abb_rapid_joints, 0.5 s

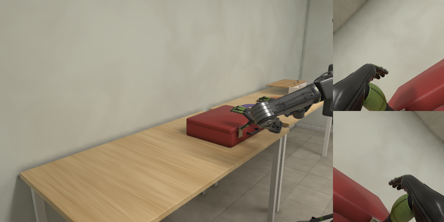R joints 65 47 -114 114 -47 -84 119, 524 -174 156, 86 1 -52, 52 0 86, 96, tips 15 -10 123, 21 106 124, 4 106 125, -12 107 121, -28 104 102. L joints 62 42 -110 114 -46 -87 116, 523 144 160, 87 -1 -50, -50 -2 -87, 96, tips 15 12 123, 21 -106 124, 4 -106 126, -13 -107 122, -28 -103 103. Torso joints 442. Base. Camera -226 1513 628, 67 -69 -26, -72 -69 -2
T_ROB_R: MoveAbsJ [64.9,46.8,-113.5,114.3,-46.8,-84.4,119.2], vmax, fine, tool0;
T_ROB_R: g_MoveTo 96.0;
T_ROB_R: Set_thumb [15.4,-10.2,122.8];
T_ROB_R: Set_index [20.9,105.8,124.2];
T_ROB_R: Set_middle [4.3,106.3,125.1];
T_ROB_R: Set_ring [-12.4,107.0,121.3];
T_ROB_R: Set_little [-27.9,104.3,102.2];
T_ROB_L: MoveAbsJ [62.4,42.0,-110.5,113.6,-46.4,-87.4,116.0], vmax, fine, tool0;
T_ROB_L: g_MoveTo 96.0;
T_ROB_L: Set_thumb [15.3,12.4,122.6];
T_ROB_L: Set_index [20.6,-105.6,124.2];
T_ROB_L: Set_middle [4.1,-105.8,125.6];
T_ROB_L: Set_ring [-12.9,-106.7,121.9];
T_ROB_L: Set_little [-27.8,-103.2,102.9];
Set_torso [442.5];
Set_base [0.0,0.0,0.0];

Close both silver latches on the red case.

T_ROB_R: MoveAbsJ [64.4,48.9,-115.9,120.1,-49.2,-88.7,117.4], vmax, fine, tool0;
T_ROB_R: Set_thumb [15.6,-11.7,123.6];
T_ROB_R: Set_index [20.8,105.9,124.5];
T_ROB_R: Set_middle [3.9,106.3,125.3];
T_ROB_R: Set_ring [-12.4,106.5,121.6];
T_ROB_R: Set_little [-27.7,104.4,102.5];
T_ROB_L: MoveAbsJ [61.8,44.0,-112.6,119.5,-48.8,-91.7,114.1], vmax, fine, tool0;
T_ROB_L: Set_thumb [15.5,11.6,123.4];
T_ROB_L: Set_middle [4.1,-106.0,125.6];
T_ROB_L: Set_little [-28.0,-104.1,102.7];
Set_base [-0.1,-0.1,0.0];
